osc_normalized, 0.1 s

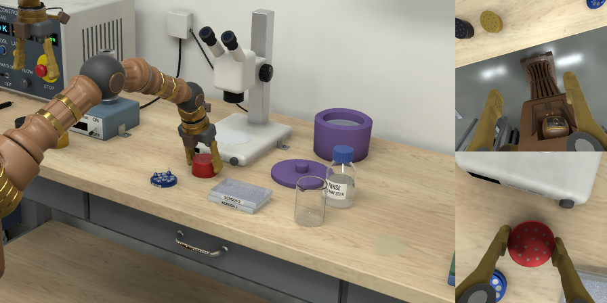R 671 -307 32, 34 -1 -94, 0 -100 1, 66. L 431 20 276, 0 0 -100, 0 -100 0, 100. Camera -808 -1268 834, 78 47 -40, 53 -85 3

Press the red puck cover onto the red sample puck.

[-0.001, 0.000, 0.004, 0.000, 0.000, 0.000, -0.12, 0.000, 0.000, 0.000, 0.000, 0.000, 0.000, -1.00]
